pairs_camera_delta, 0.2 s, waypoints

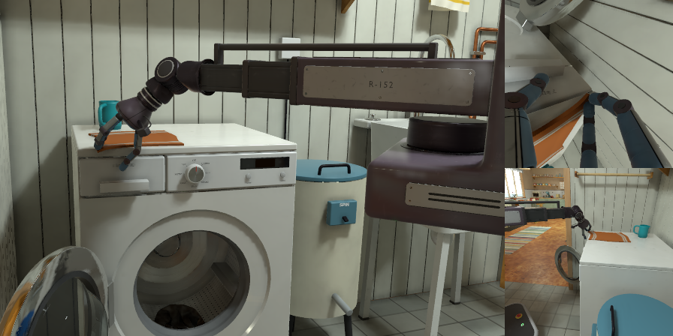R -369 -56 1253, -73 67 11, -67 -70 -23, 44, tips 0 -73 147, 8 4 147, -7 5 147. Camera 1052, 3 -98 -19

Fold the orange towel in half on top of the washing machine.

position x=+0 y=+0 z=+0 rotation rx=+0.0 ry=-0.1 rz=+0.0 grip=-1 thumb thumb_x=+0 thumb_y=+0 thumb_z=+0 index index_x=+0 index_y=-1 index_z=-1 middle middle_x=+0 middle_y=-1 middle_z=-1
